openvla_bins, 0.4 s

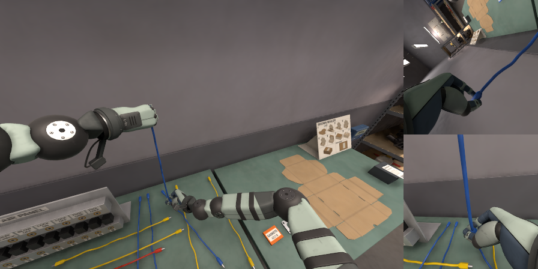R -161 315 627, -80 54 26, -12 -57 81, 0, tips 9 37 102, 15 40 104, 5 38 52, -9 36 47. L -154 -59 389, -15 -37 92, -99 9 -12, 2, tips 13 -29 104, 13 -49 105, 5 -38 53, -9 -37 47. Base. Camera 1595, 0 -82 -58

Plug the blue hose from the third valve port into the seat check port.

128 128 128 128 128 128 0 125 118 136 125 136 135 128 128 128 128 128 128 128 128 128 128 128 128 0 128 128 128 128 128 128 128 128 128 128 128 128 128 128 128
